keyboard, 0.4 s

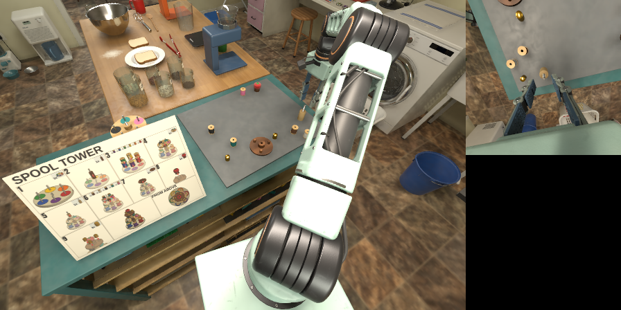R 307 574 693, -1 100 0, -55 0 83, 42. Base. Head -18 54. Camera 696, 0 81 58, 100 0 0

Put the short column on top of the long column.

> a3 f48 w1
